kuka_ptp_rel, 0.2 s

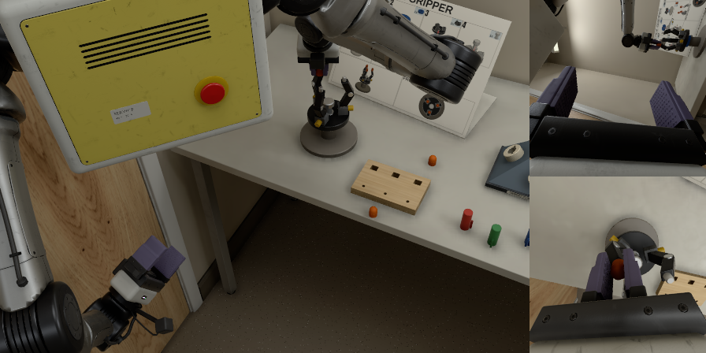R joints -9 48 -15 115 28 -78 55, 374 -395 208, 28 -13 -95, -43 -90 0, 17. L joints -56 1 -4 91 123 -91 105, -28 69 208, 38 -84 37, 37 -23 -90, 94. Torso joints 602. Base. Camera -722 17 1100, 66 -15 -73, -31 -95 -9

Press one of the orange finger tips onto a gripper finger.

R: PTP_REL {A1 0.17, A2 0.51, A3 0.47, A4 0.79, A5 0.67, A6 -0.82, A7 0.09}
R: GRIP(7.4)
L: PTP_REL {A1 0.08, A2 -0.06, A3 -0.05, A4 -0.03, A5 -0.04, A6 0.04, A7 0.01}
